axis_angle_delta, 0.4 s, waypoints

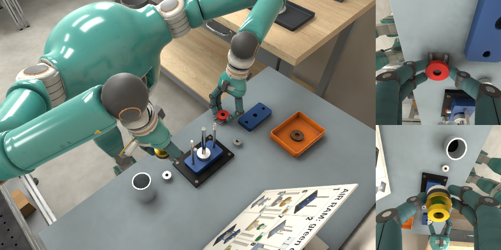R 483 -122 187, -6 23 -97, -97 -26 0, 31, tips 0 -25 146, 12 23 147, -12 23 147. L 412 156 26, 0 -26 -97, 100 0 0, 32, tips 0 25 145, 12 -24 147, -12 -25 147. Base. Camera 807 -303 749, -48 38 -79, 66 75 -4

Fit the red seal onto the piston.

right position: 0.0 0.0 0.0; gripper: 1.6; thumb: 0.0 0.7 -0.2; index: 0.0 -0.5 -0.1; middle: 0.0 -0.5 -0.1
left position: 0.7 -1.5 10.8; rotation: -0.02 -0.07 -1.00 3.6; gripper: 1.7; thumb: 0.0 -0.6 -0.2; index: 0.0 0.7 -0.1; middle: 0.0 0.6 -0.1
base: 0.0 0.0 0.0
